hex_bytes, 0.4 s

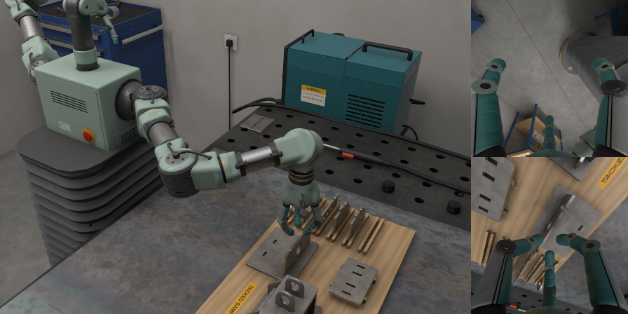R 159 788 908, 3 100 -1, -85 3 53, 26, tips 0 -21 146, 18 11 146, -18 11 147. L -515 581 1761, 0 100 0, 85 0 -53, 142, tips 0 82 147, 71 -41 147, -71 -41 147. Base. Camera 911, 0 54 84, 100 0 0

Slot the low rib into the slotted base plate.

4127FB75E87F81D801D14800800800800800800800800800800800800800800800000800800800800800800800800800800800800
